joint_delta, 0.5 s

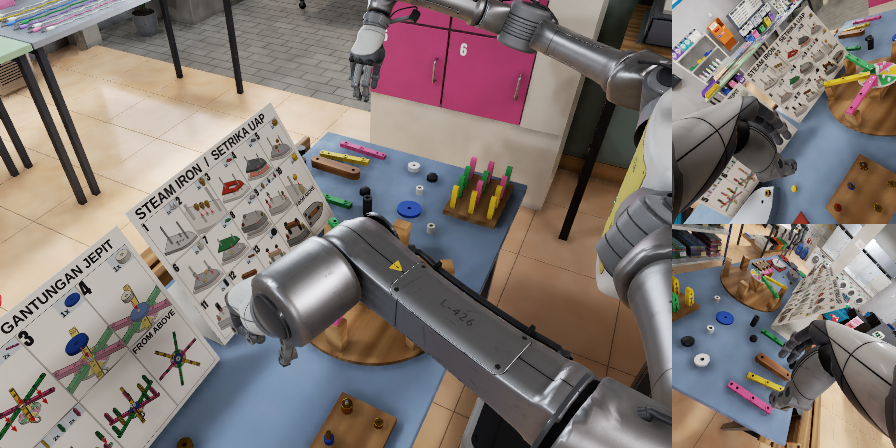R joints 79 52 -51 63 116 -88 -61, 736 -256 191, 0 2 -100, -2 100 2, 56, tips 13 15 134, 26 87 136, 6 88 135, -11 43 71. L joints 109 120 -101 118 110 -56 -7, 483 532 244, 0 0 -100, -92 40 0, 32, tips 15 -27 134, 25 -75 135, 7 -75 135, -11 -44 71. Torso joints 621. Base. Camera 205 849 804, 38 -65 -66, -87 -48 -2

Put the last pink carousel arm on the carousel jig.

R427476487496484567449479t501510500i500488500m500487500r500500500 L499500499500499501500499t500501500i500501500m500500500r500500500 T501 B500500500
